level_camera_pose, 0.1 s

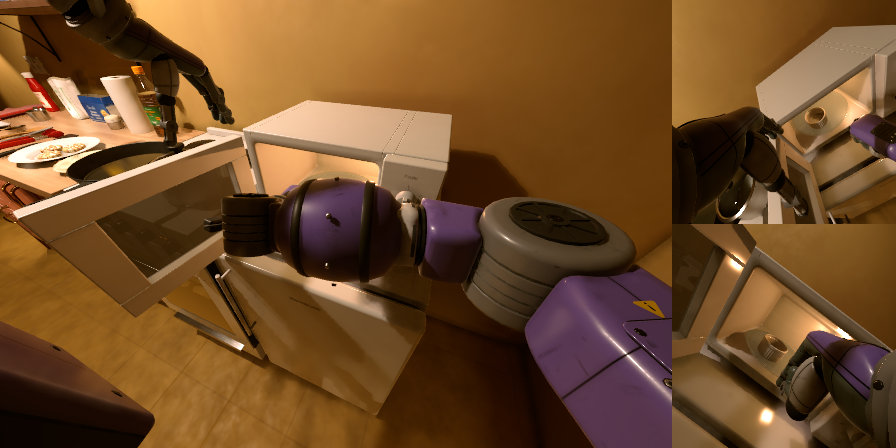R -73 319 382, 10 92 38, 24 -39 89, 0, tips 21 44 80, 17 48 125, 6 44 75, -10 40 67. L -226 120 392, 0 100 0, -38 0 -92, 96, tips 15 12 123, 21 -106 124, 4 -106 125, -13 -107 122. Camera 391, 0 65 76, 100 0 0
R482580346510592538524461589000t500500500i500500500m500500500r500500500 L444530348500600500462500408096t500500500i500500500m500500500r500500500

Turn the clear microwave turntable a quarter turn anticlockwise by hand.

done
